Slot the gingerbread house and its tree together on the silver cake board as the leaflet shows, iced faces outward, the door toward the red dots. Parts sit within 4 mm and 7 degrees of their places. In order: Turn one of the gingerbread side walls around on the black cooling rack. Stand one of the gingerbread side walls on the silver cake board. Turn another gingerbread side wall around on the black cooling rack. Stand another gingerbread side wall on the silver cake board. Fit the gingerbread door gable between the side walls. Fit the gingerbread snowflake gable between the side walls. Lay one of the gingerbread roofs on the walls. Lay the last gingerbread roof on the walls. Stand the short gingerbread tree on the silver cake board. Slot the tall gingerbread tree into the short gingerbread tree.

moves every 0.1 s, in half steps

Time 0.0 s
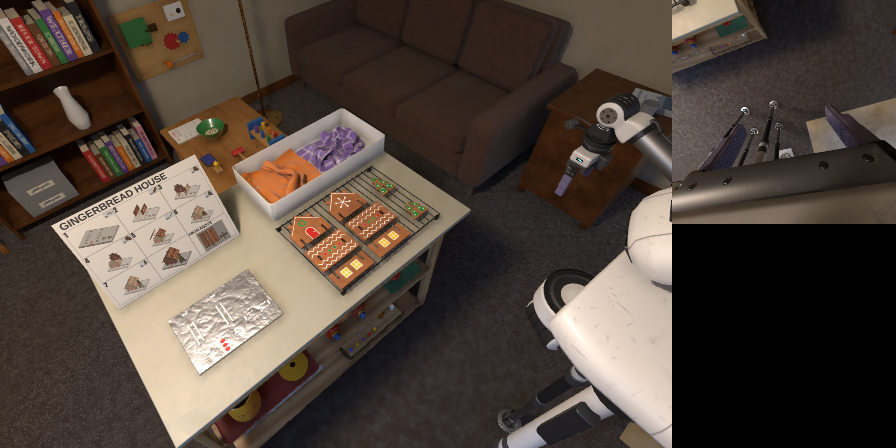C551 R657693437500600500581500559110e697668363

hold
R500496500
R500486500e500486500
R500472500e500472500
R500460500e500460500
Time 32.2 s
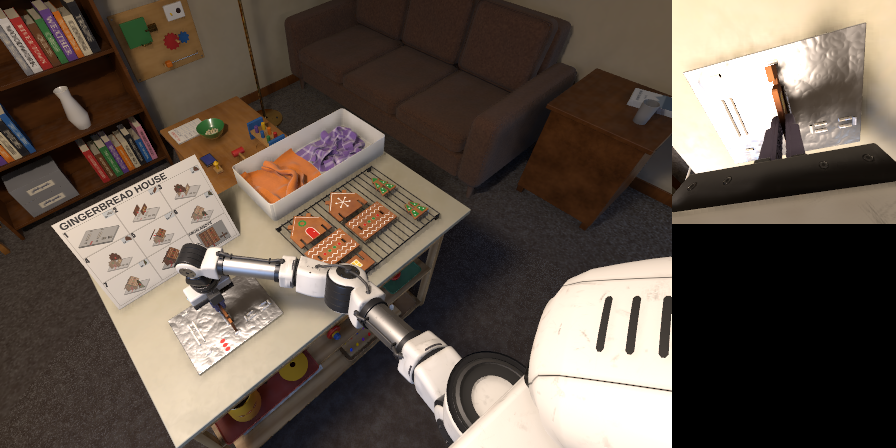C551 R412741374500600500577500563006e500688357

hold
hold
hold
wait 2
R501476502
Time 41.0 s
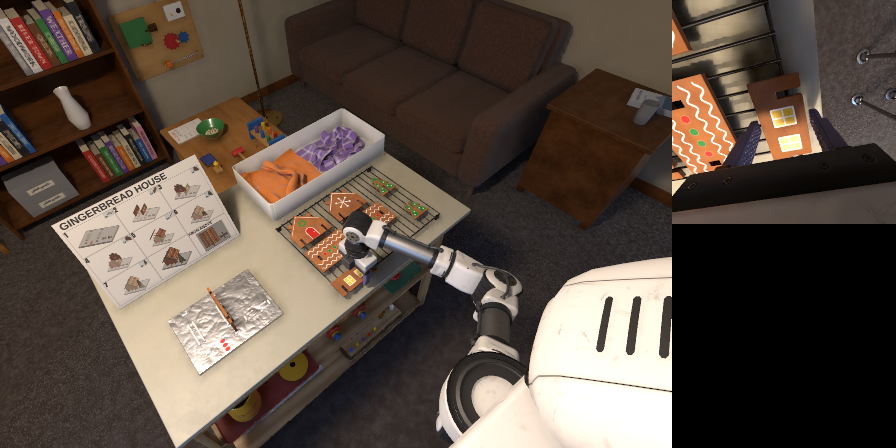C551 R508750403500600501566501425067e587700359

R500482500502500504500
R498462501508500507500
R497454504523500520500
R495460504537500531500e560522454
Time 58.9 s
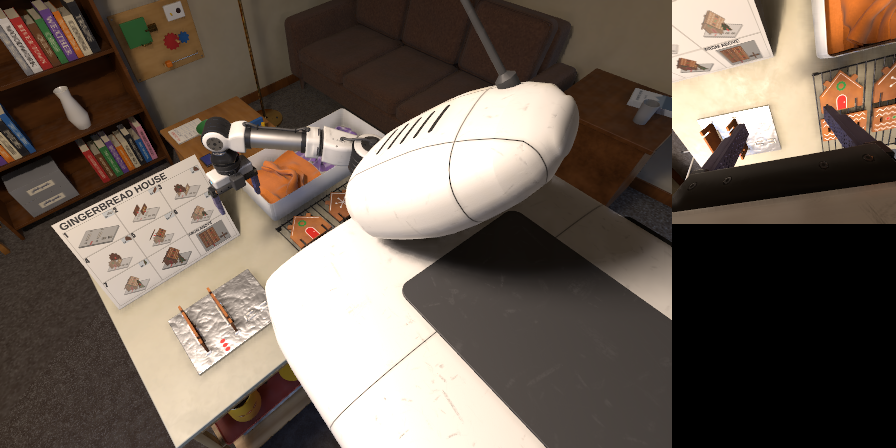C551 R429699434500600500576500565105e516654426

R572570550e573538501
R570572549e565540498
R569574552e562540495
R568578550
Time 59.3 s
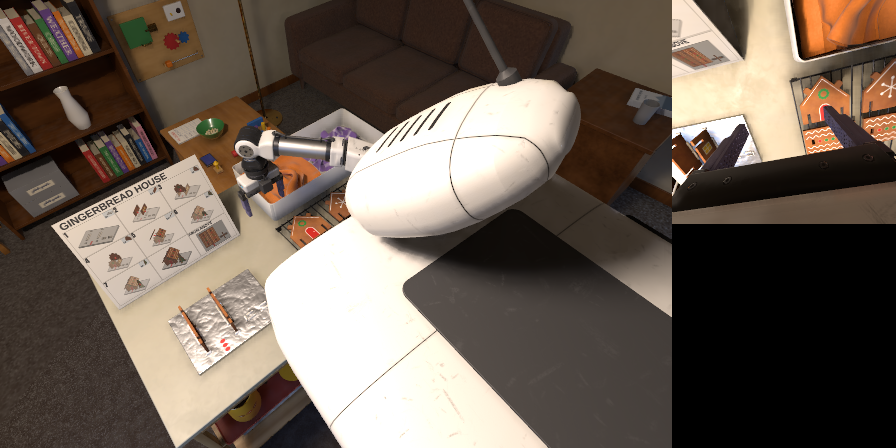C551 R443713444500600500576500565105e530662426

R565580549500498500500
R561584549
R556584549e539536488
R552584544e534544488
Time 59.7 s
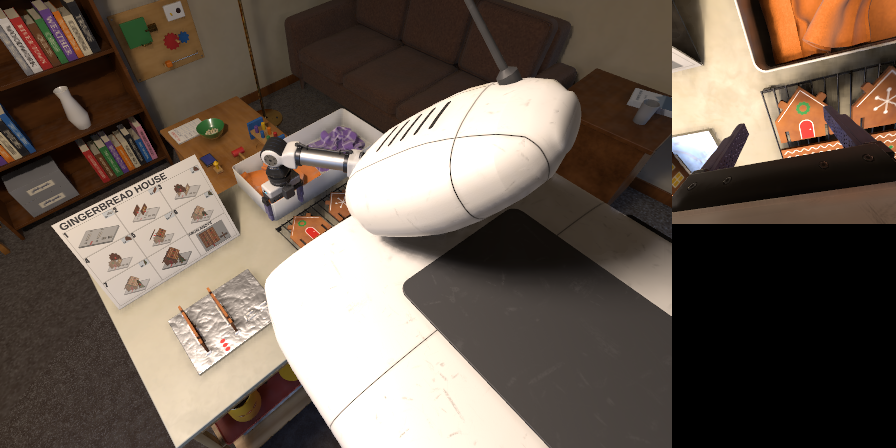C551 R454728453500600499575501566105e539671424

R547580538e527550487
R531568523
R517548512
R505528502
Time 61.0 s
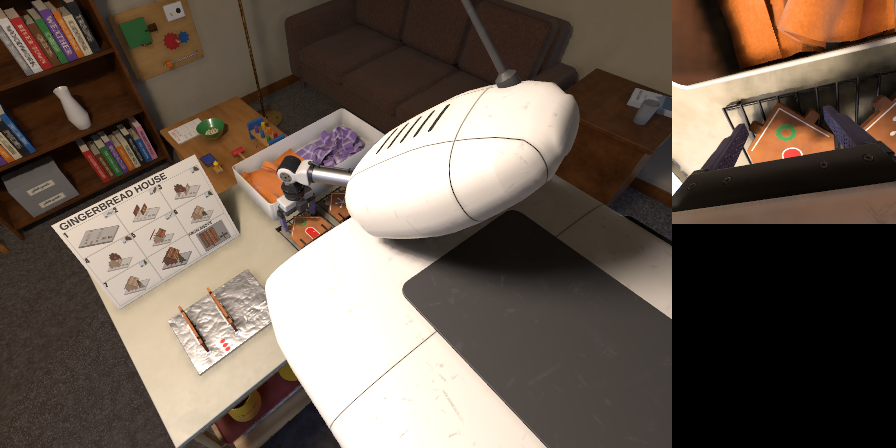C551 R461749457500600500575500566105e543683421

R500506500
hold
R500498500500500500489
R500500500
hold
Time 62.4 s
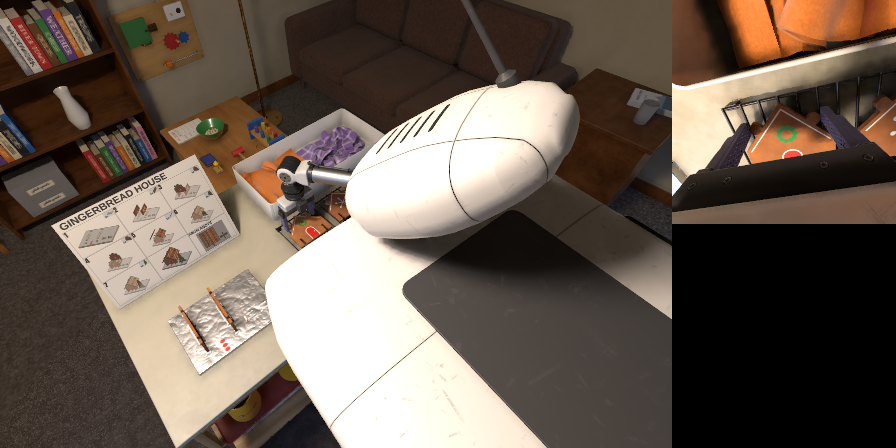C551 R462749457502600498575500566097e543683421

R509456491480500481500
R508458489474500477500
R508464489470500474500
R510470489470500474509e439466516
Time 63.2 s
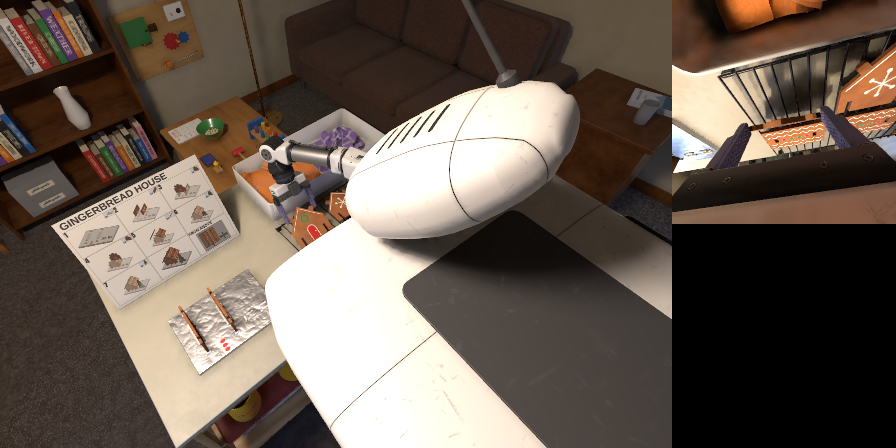C551 R465736453528590467575500566097e524670426

hold
hold
hold
R500500500500500500507
R500496500
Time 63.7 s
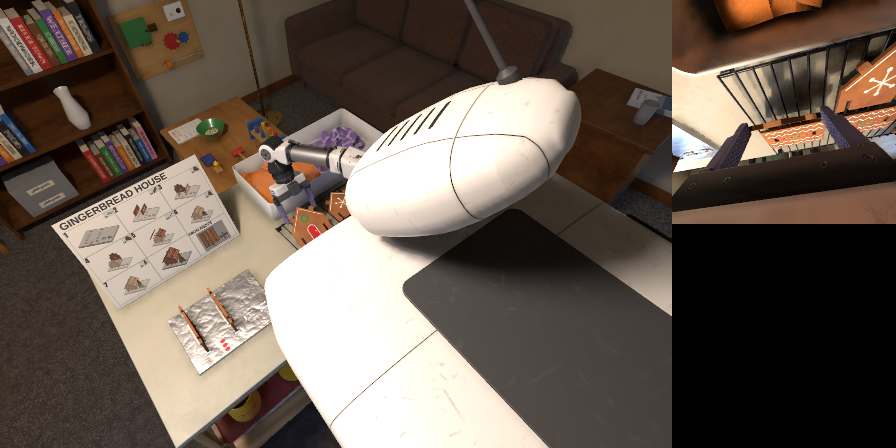C551 R465736454529590467575500566097e524669426

R500478500e500476500
R498456496e503452501
R490436478506500504500e520444500
R480432452511500510500e536450496
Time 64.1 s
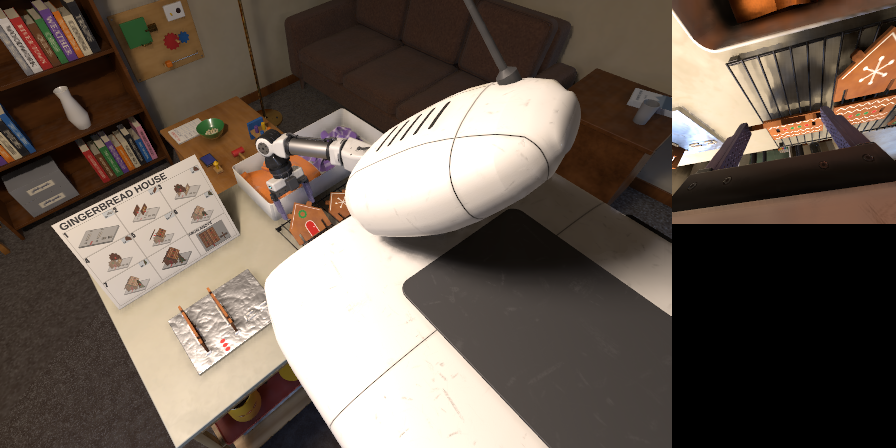C551 R463727451527591470575499566097e525662426

R467436431513500514500e541458494
R460444420514502516500e532466494
R454452413515502513500e522472494
R454458411515500513500e511474495
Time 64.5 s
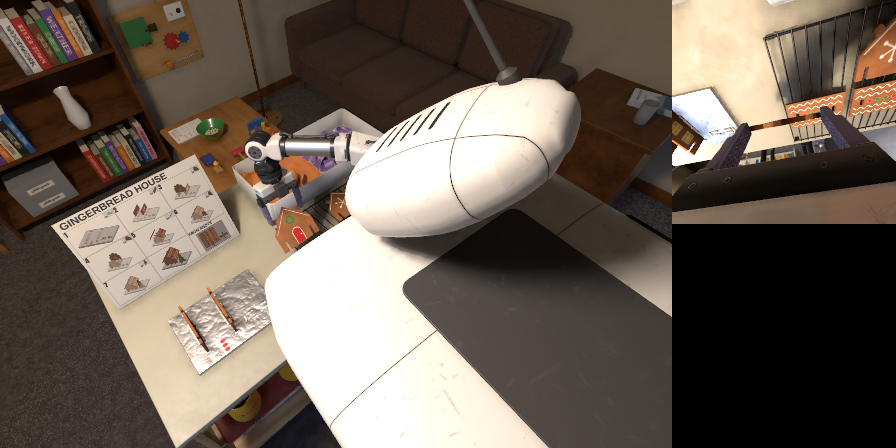C551 R455716435518596480576499565097e532655425

R448464409513500514500e498476496
R446468410513500514500e488478499
R446470408513502514500e480478500
R446472408513502514500e471476500
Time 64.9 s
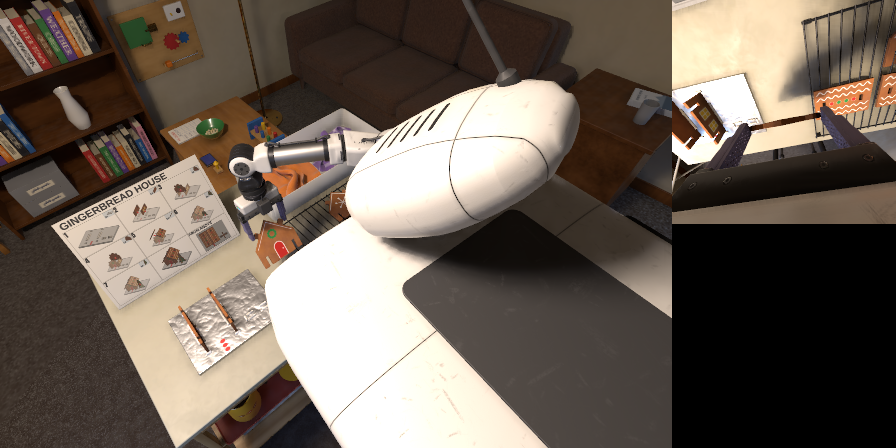C551 R445710416509599490576500565097e531650425

R446476410513500514500e464478499
R446478410515500513500e454492502
R443480408515500513500
R440482407515500513500
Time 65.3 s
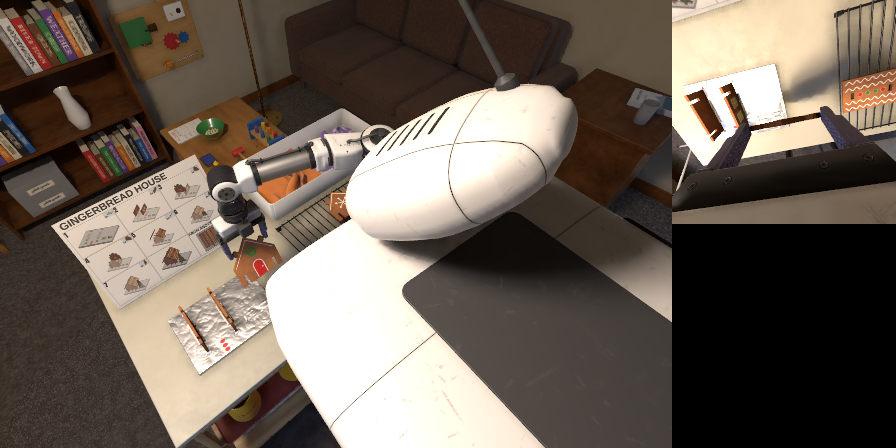C551 R433706398500600501576500565097e522647425

R441482408516500515500
R444486409517500516500
R446488408519500517500e417466484
R445492407519500517500e407462477
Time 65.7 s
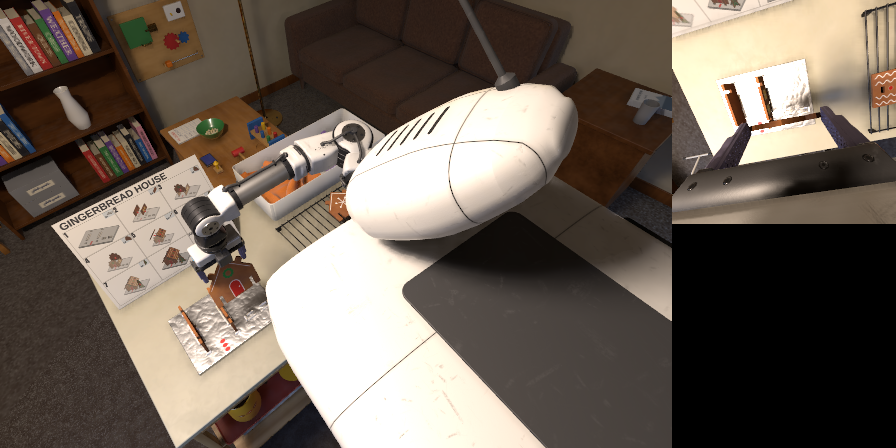C551 R423703382491599512577500564097e506642423

R445498407523500520500e399460468
R450506409526500523500e393466460
R458520416530500526500e391486457
R468534429531500527500e395500455
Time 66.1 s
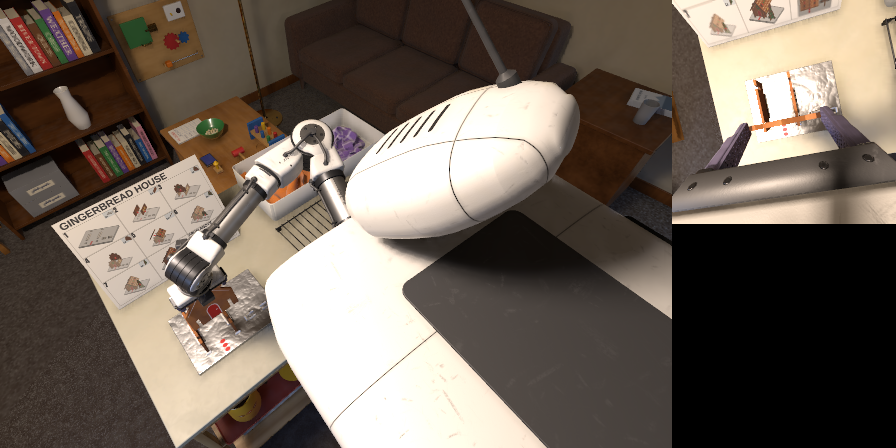C551 R413704364476593530577499564097e484635416

R483542455523500520500
R492538477511500510500
R497524495
hold
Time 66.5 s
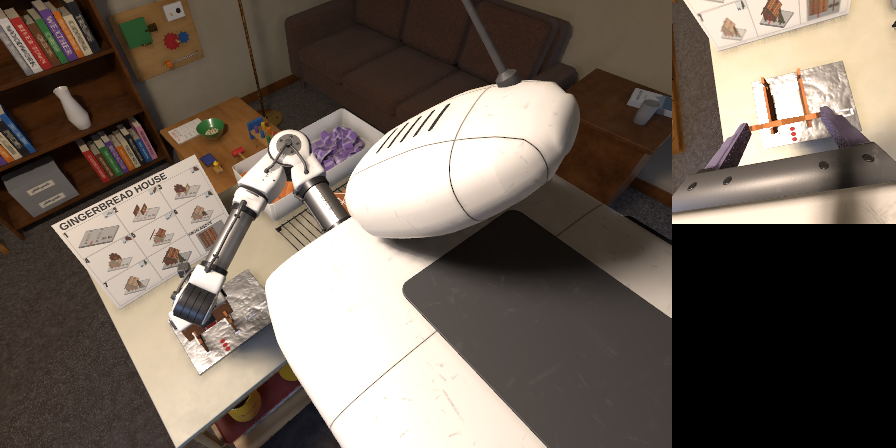C551 R411712358468586539577500564097e472637411

hold
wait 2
R502502499
R502508499497500499500
R500512500496500497500
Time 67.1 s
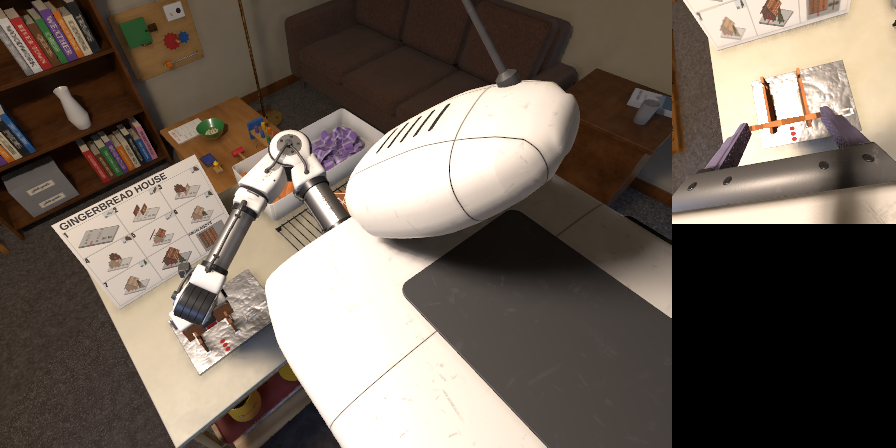C551 R411712358468587538577500564097e473638411

R501512502
R501510502
R502510499
R500512500
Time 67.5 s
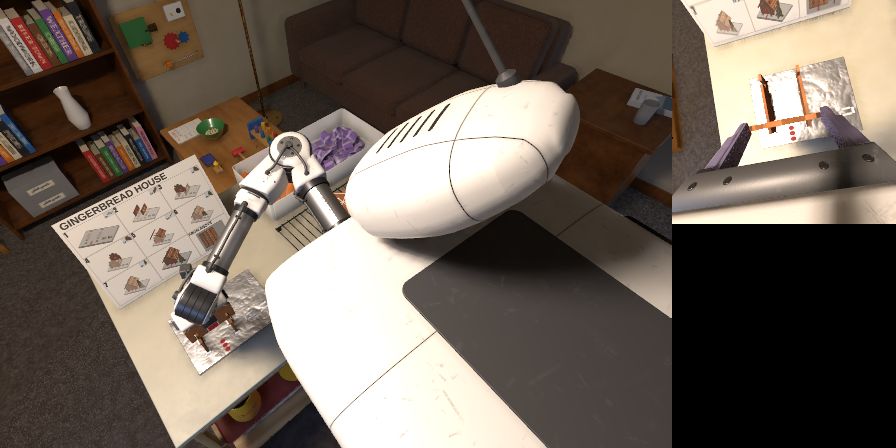C551 R411715358469587538577500564097e473640412

R500514500
R500512500
R502512499
R500512500e499500498
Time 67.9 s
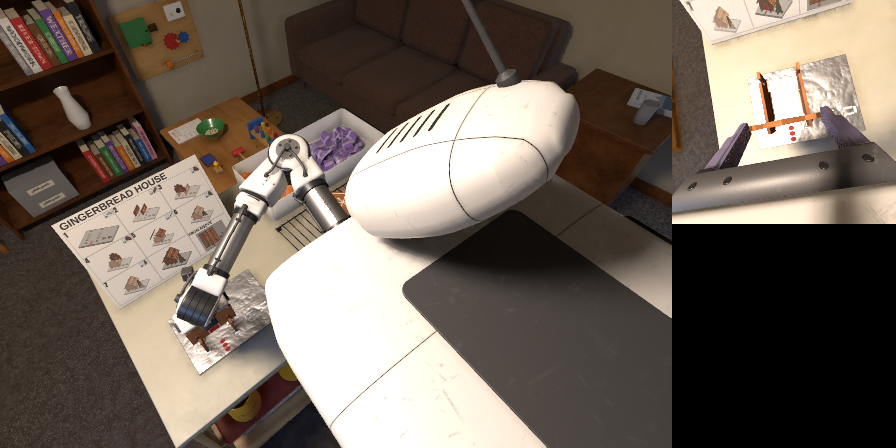C551 R411717358469587538577500564097e472641412

R500512500e499500498
R500510500e497502499
R500510500
R499512503
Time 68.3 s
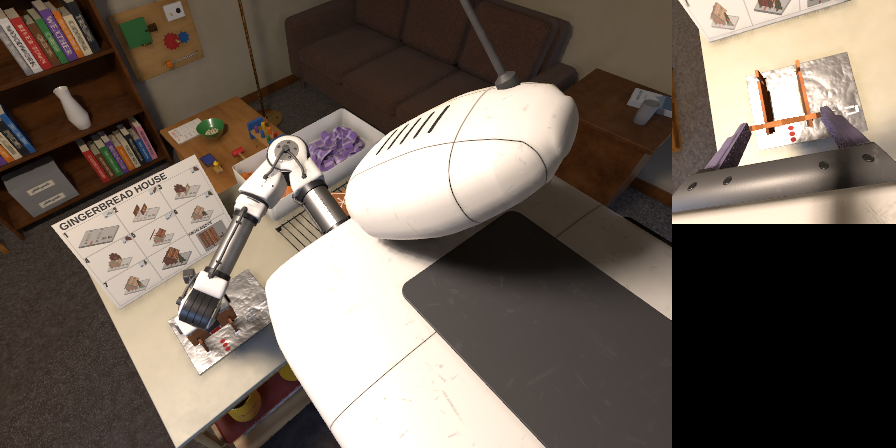C551 R411720358469587538577500564097e471642411

R498512501
R500510500
R500510500
R500510500
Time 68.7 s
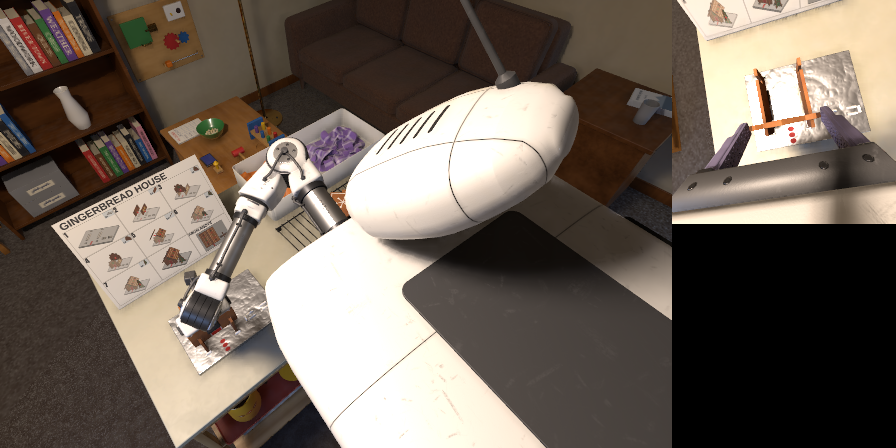C551 R411722358469587538577500564097e471643411

R500510500
R500510500
R502510499
R500510500
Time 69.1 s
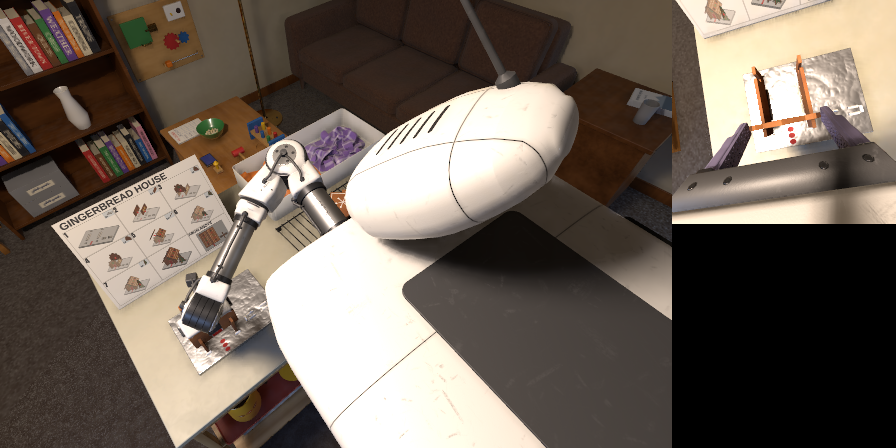C551 R411724358469587538577500564097e470645412

R500512500
R498512501
R500512500
R499510498
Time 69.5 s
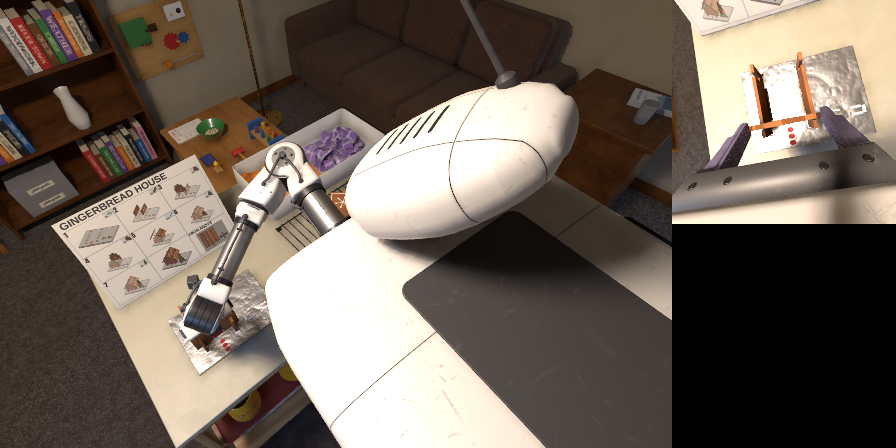C551 R411727358469587538577500564097e470646412

R501512497e495502498
R502512499e496500497
R500510500
R500508500
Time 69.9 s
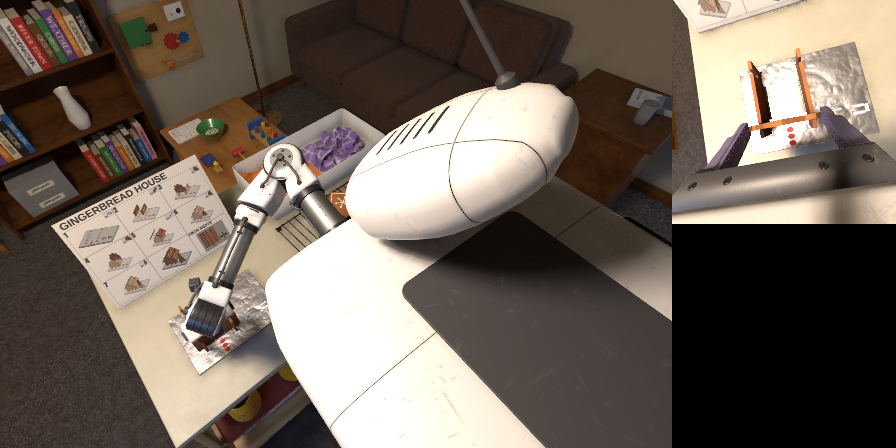C551 R411729358469587538577500564097e469647411

R500500500
hold
hold
hold
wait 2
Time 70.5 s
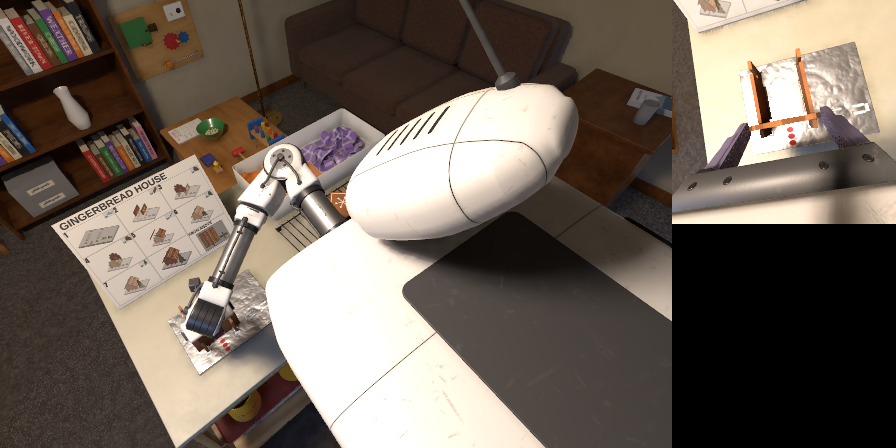C551 R411729358469587538577500564097e469647411

R500500500500500500514
R500500500500500500512
hold
hold
hold
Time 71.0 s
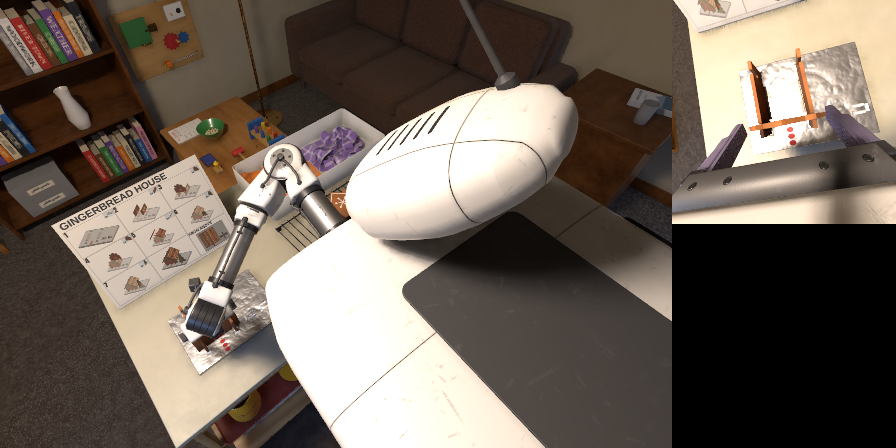C551 R411729358469587538577500564109e469647411

hold
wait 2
R501476497
R504450498
R511428504496500497500e533460509
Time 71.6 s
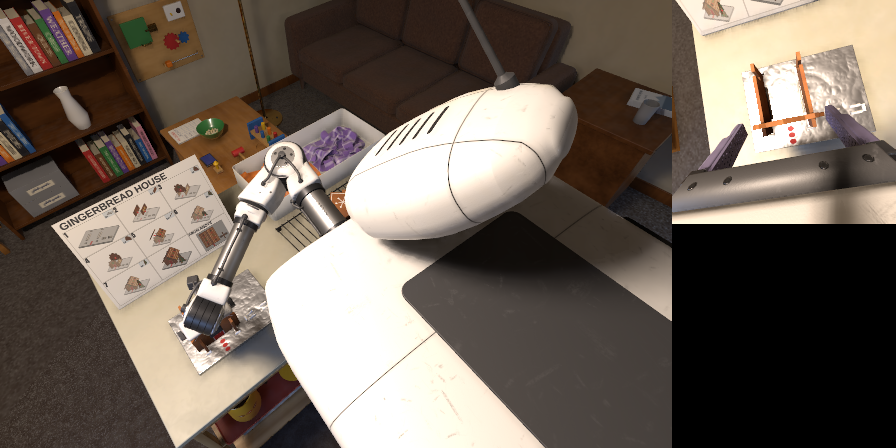C551 R411724358469587538577500564109e470645411

R517424516489500492500e553458519
R530438545485500487500e590470537
R545462576482498486500e621490549
R555484598484498485500e637506550
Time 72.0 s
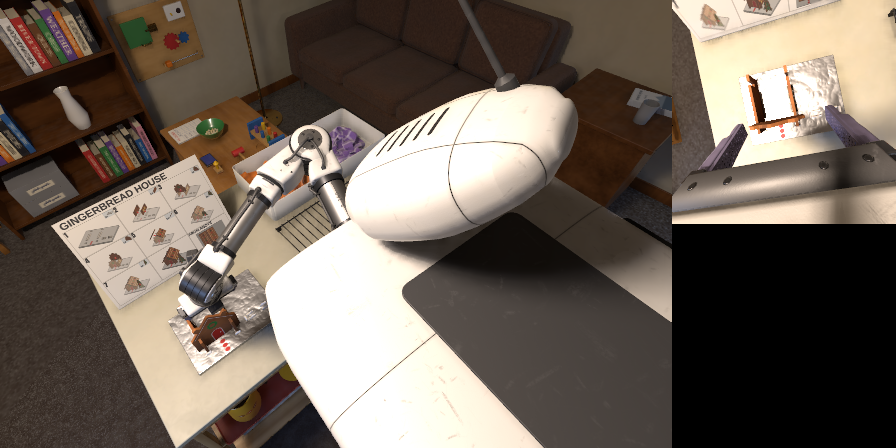C551 R417712366475592529577500564109e487639418

R556492604486500489496e636510540
R558502603489500490500e632516526
R561508602491500491500e628516517
R561510602492500493507e619516508
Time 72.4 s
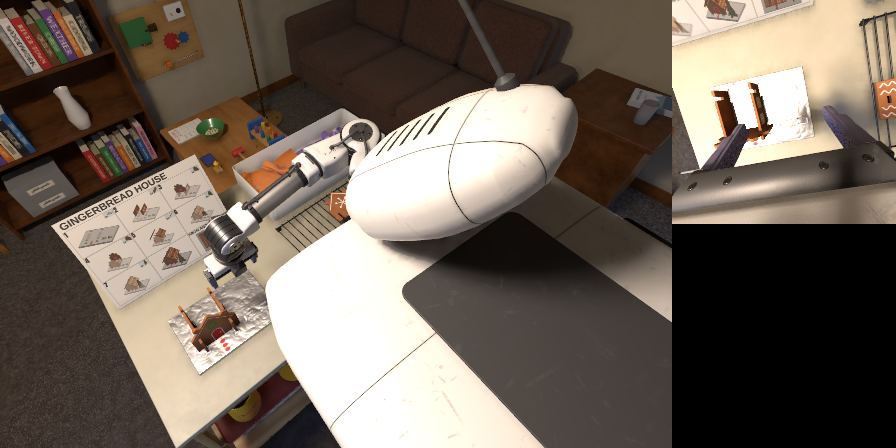C551 R429712386482596521576500565105e514642424

R560510600492500493500e611516501
R560512598492500493500e601516494
R560512598495500494500e592516488
R560510600495500494500e585516484
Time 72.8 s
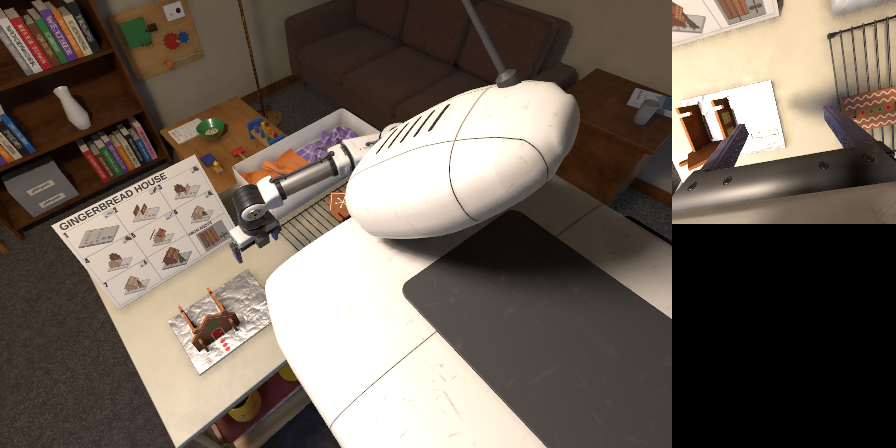C551 R441714406486598516576500565105e535645423

R563512601495500494500e578518483
R563516601495500494500e569516483
R562520599495500494500e559516483
R561524597496500495500e550520483
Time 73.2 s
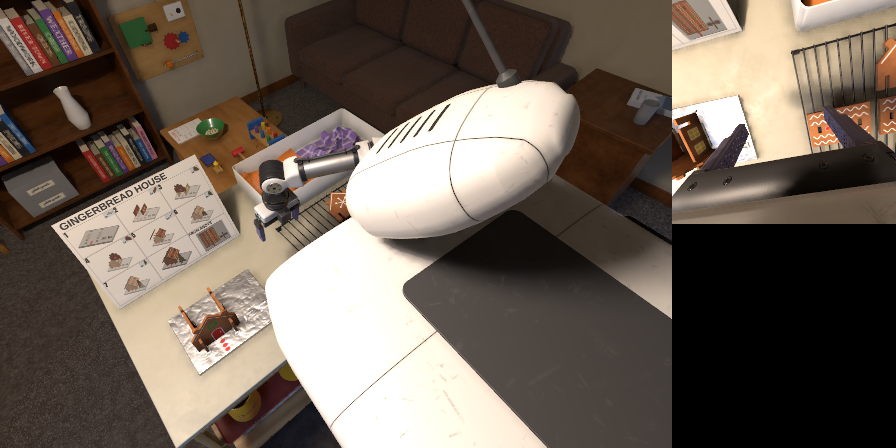C551 R454717426490599511576500565105e549649419

R562524599496500495500e541520485
R563526601496500495500e534520488
R563528601496500495500e524520491
R564528598496500495500e519518493
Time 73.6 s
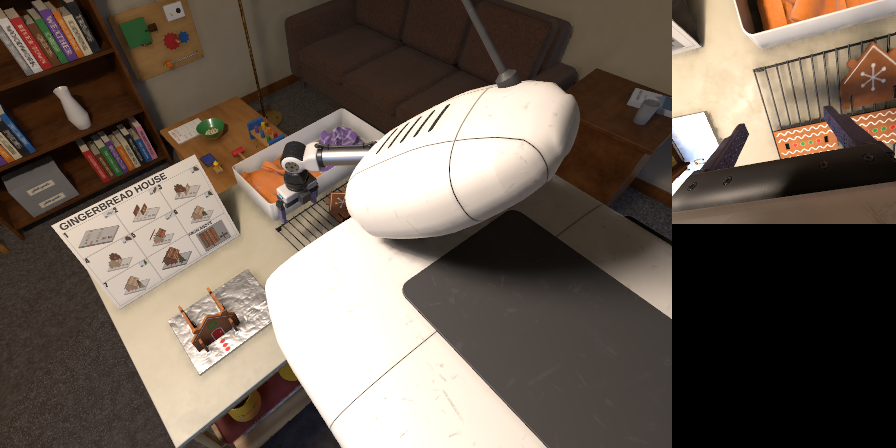C551 R465721444493599508576500565105e557653417

R563528596496500495500e512520497
R562528594496500495500e504518500
R561534591496500495500
R561534591496500495500
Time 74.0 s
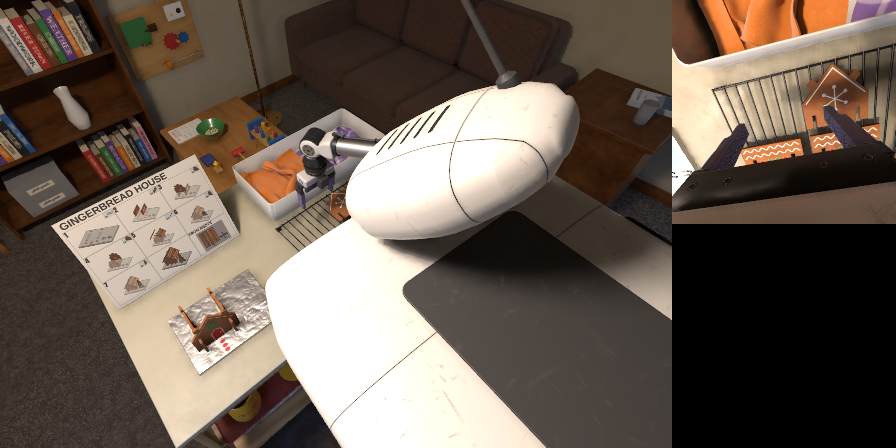C551 R479728465496600504575501566105e558658416

R560538589497500493500
R559548583497500495500e477526513
R552558568497500495500
R535558545498500496500
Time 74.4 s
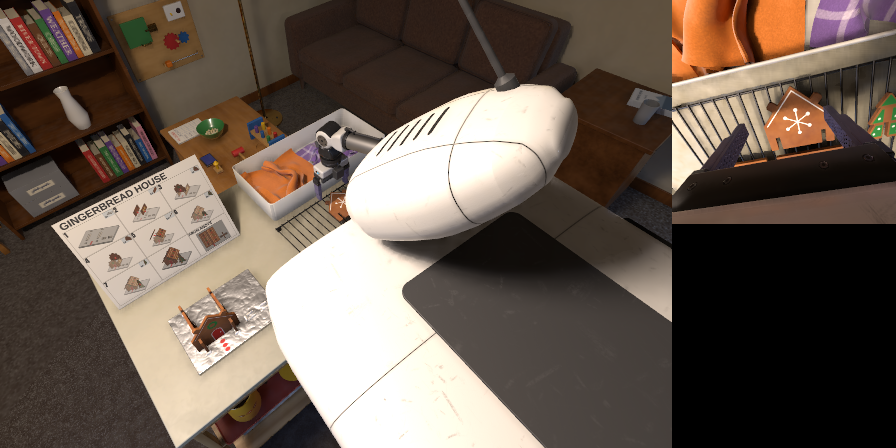C551 R491738482499600500575500566105e555664418

R515548522
R503528505
R500512500
hold
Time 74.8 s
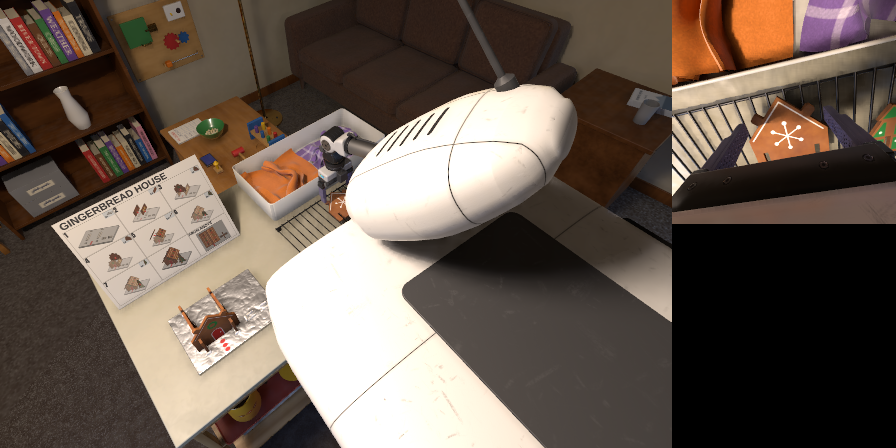C551 R493744484500600500575500566105e553668419

hold
hold
R496510500
R493522499
R495530498
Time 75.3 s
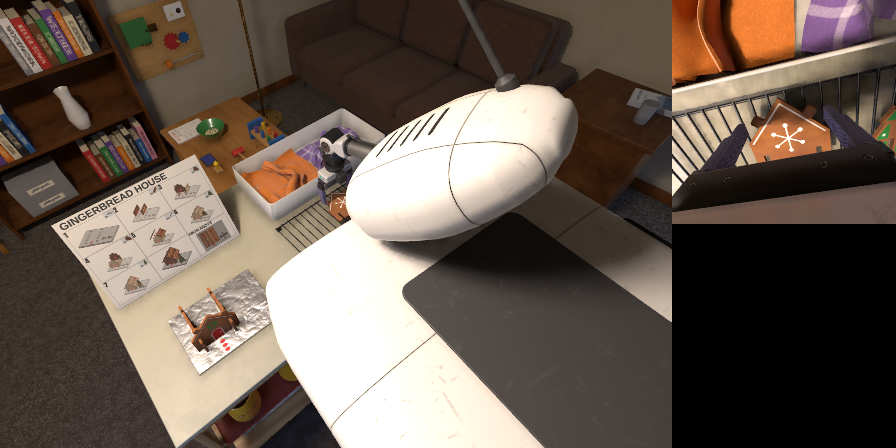C551 R493746484500600500575500566105e553669419

R498526501
R501516502
hold
hold
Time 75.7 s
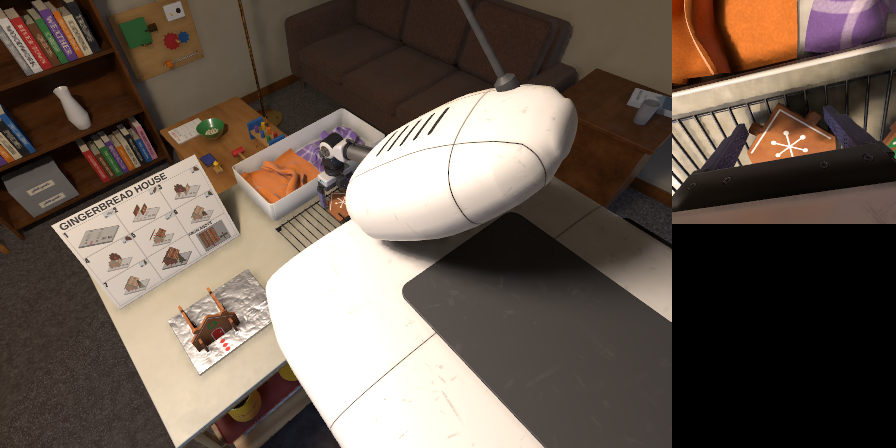C551 R492750485500600500575500566105e552671419

R500500500500500500489
hold
hold
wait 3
R500500500500500500496
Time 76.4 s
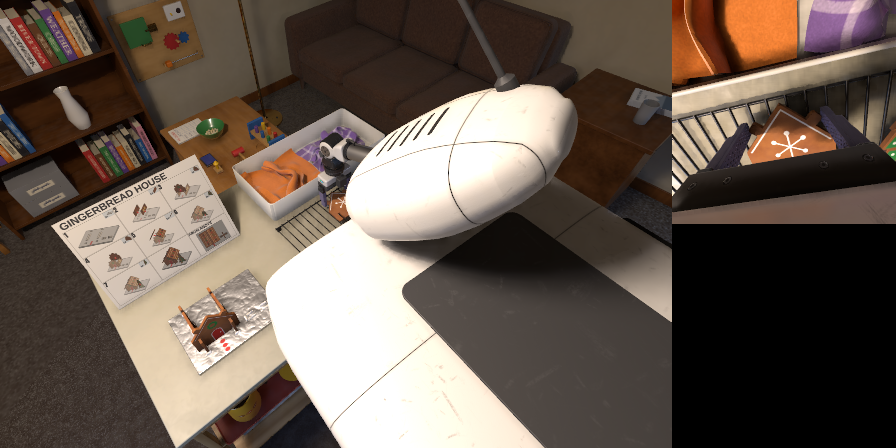C551 R492750485500600500575500566097e552671419

R500496500497500499509e495490503
R501480497492500493500
R505462496485500487500
R505454491478500482500
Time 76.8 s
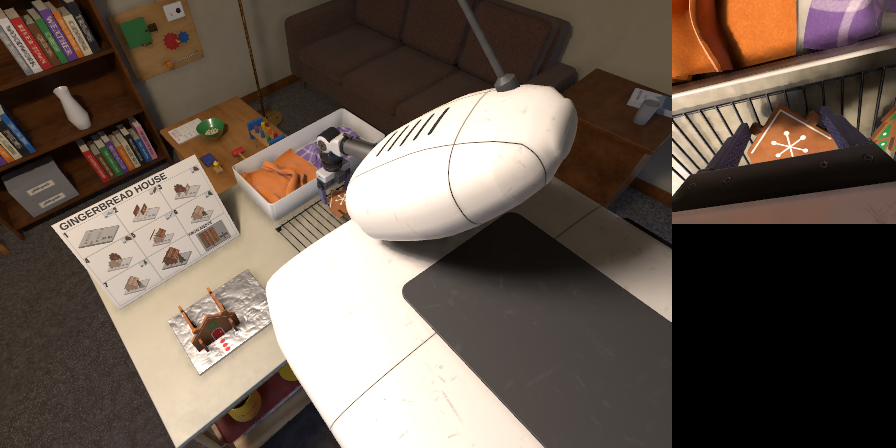C551 R493745484506600493575500566097e549668421

R508458489474500477500
R507466488472500473509
R510472489472500473500
R508476489473500475500
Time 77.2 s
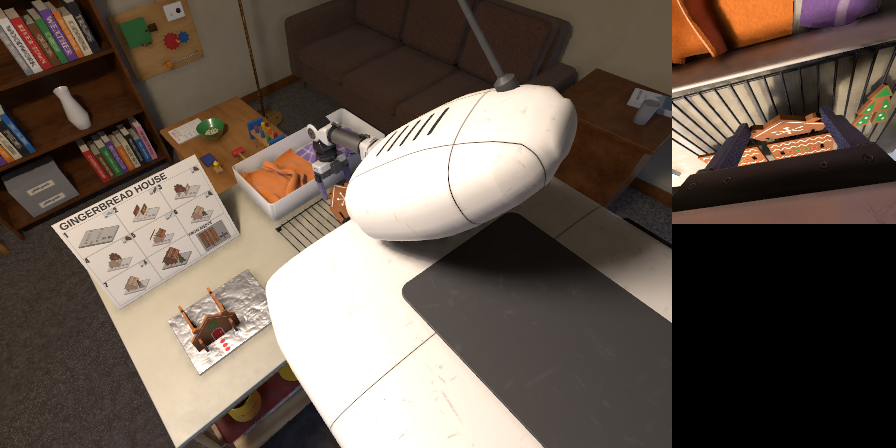C551 R495738482522594474575500566097e536666425

R506478490477500480500
R504488494
R504496498496500495500
hold
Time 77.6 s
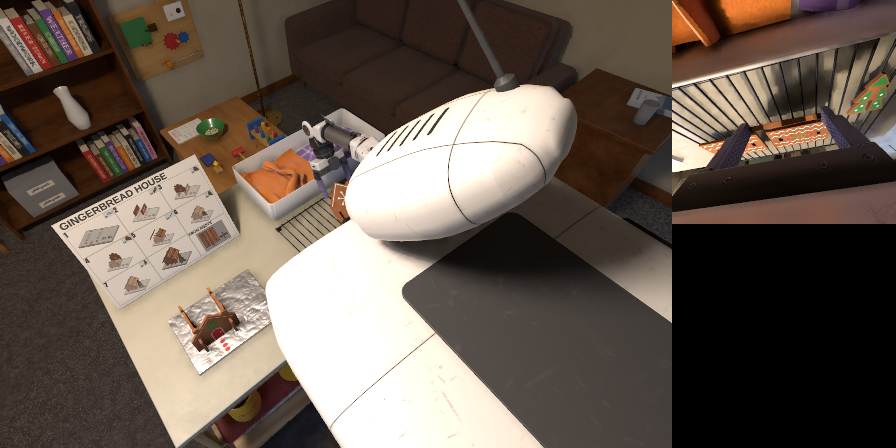C551 R495736481529590467575500566097e528666426

R500500500
hold
R500500500500500500507
R500500500
R499486498e501484502
R498464496500498500500
R491438486501486502500
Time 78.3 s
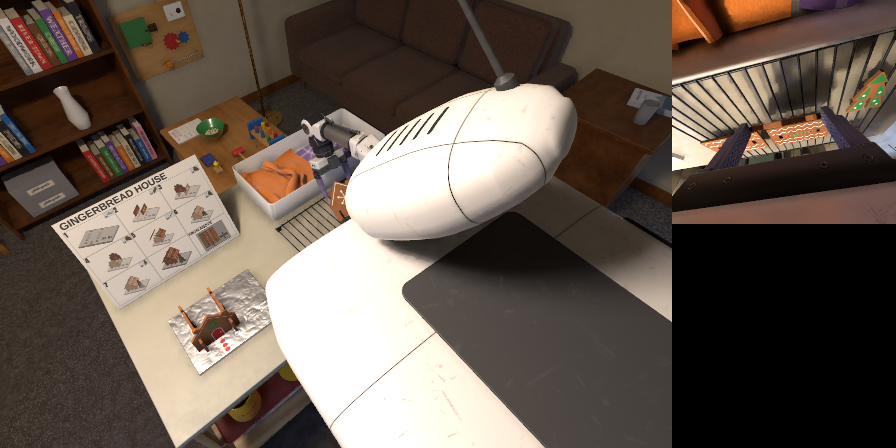C551 R495733480529590467575500566097e528664426

R478428464504468505500
R463426445507450510500
R455430433508440512500e551436482
R449436429506436513500e541442483
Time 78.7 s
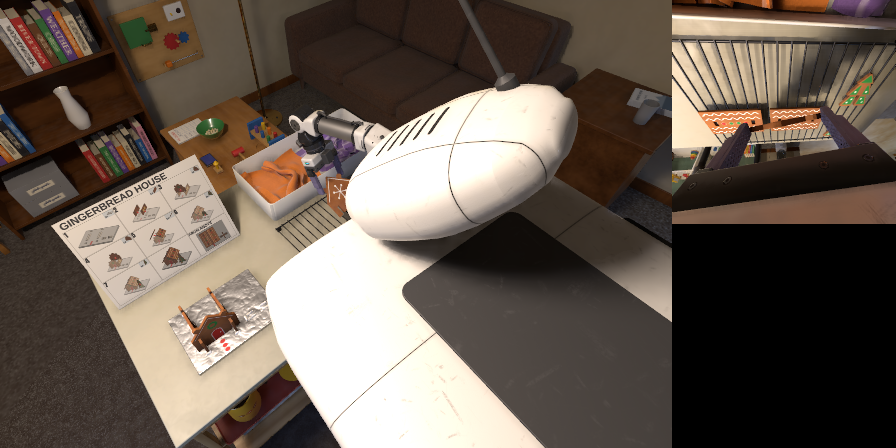C551 R489719471532593481552500585097e538653423

R443440427504434514500e530450484
R438442425503434516500e524462486
R433448423501434517500e516470488
R429452421499434516500e507478492
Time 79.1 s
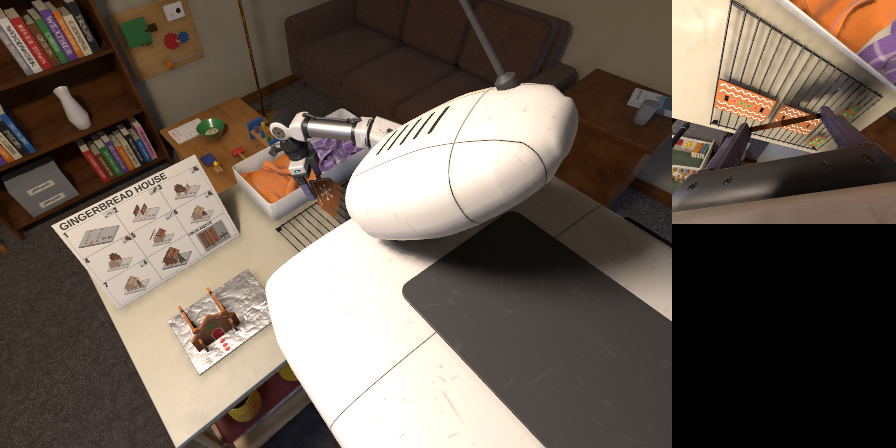C551 R477708456527596498509500600097e543644420

R428456419497436517500e503486496
R428458417495436518500e497490499
R426458413493436519500e492494502
R423464412491434518500e481504507
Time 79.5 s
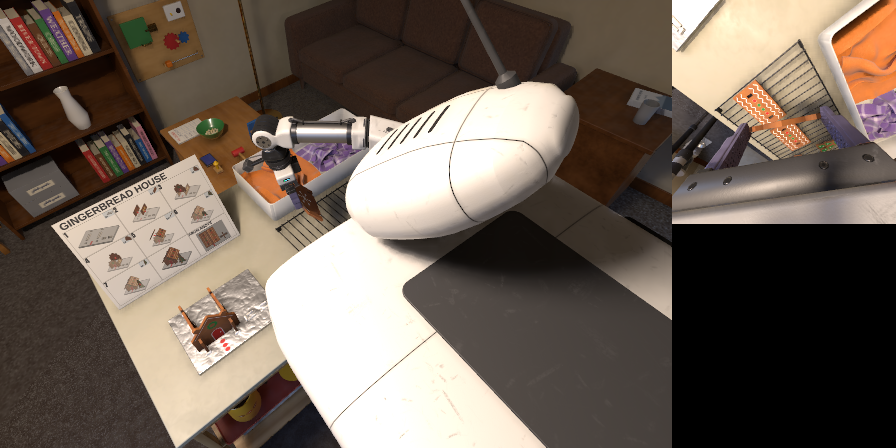C551 R462699440514599505464500593097e543641420

R421470413488436517500e472510511
R420476416487436515500e460516514
R418478415487436515500e450518515
R417480413484436514500e440522517
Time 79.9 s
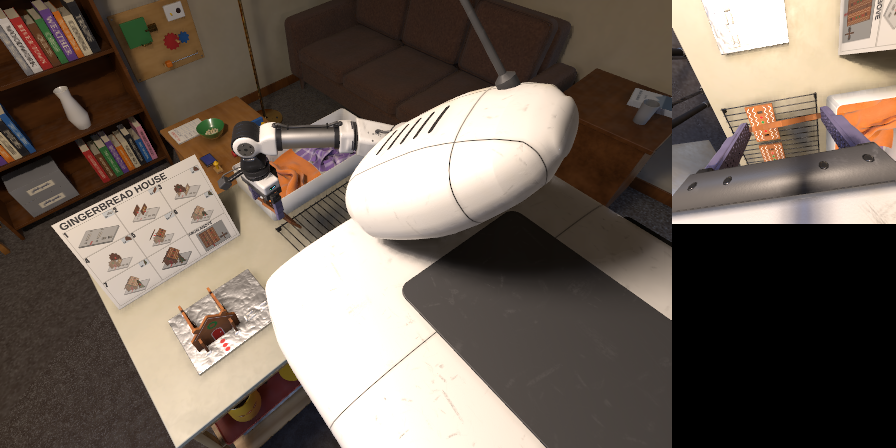C551 R446693422502600501427501568097e535644423

R416484411482436513500e430526515
R418490415480438509500e421528515
R419496417477438508500e412532511
R420498420477438507500e406530507
